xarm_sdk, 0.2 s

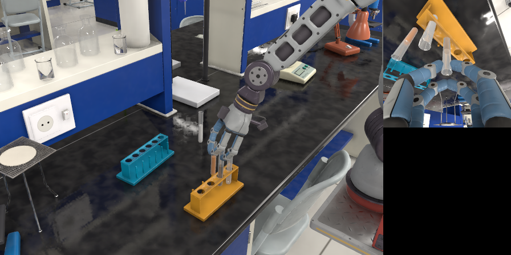R 634 269 1057, 29 31 -90, -76 65 -2, 8, tips 18 -12 145, 18 12 145, -18 5 142, -18 -5 142. Base. Camera 140 970 1655, 55 -66 -52, -77 -64 0
arm.set_servo_cartesian([633.7, 269.2, 1056.9, -178.9, 25.2, -130.1])
arm.set_gripper_position(55)
arm.move_thumb(18.4, -12.2, 144.9)
arm.move_index(18.4, 12.0, 144.9)
arm.move_middle(-18.4, 4.6, 141.9)
arm.move_ring(-18.4, -4.6, 141.9)
base.move(0.0, 0.0, 0.0)

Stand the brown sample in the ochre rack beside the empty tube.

arm.set_servo_cartesian([633.7, 269.2, 1039.9, -178.9, 25.2, -130.1])
arm.set_gripper_position(0)
arm.move_thumb(18.4, 19.6, 124.6)
arm.move_index(18.4, -30.5, 113.2)
arm.move_middle(-18.4, -30.4, 114.5)
arm.move_ring(-18.4, 30.4, 114.5)
base.move(0.0, -0.1, 0.0)
